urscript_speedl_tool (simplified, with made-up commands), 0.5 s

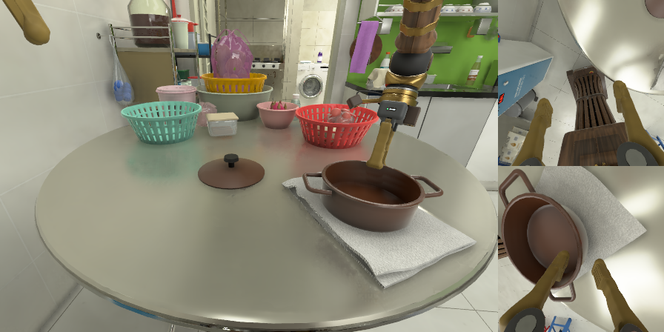R 284 209 469, -21 94 -26, 59 33 74, 40. L -213 -17 176, 0 100 0, 76 0 65, 100. Camera 1019, 0 43 90, 100 -1 0

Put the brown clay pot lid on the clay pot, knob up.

right: speedl(in_tool([0.179, -0.094, -0.043, -0.23, 0.15, 0.26]), a=5)
right: rq_move(117)
left: speedl(in_tool([0.000, 0.000, 0.000, 0.00, 0.00, 0.00]), a=5)
left: rq_move(0)
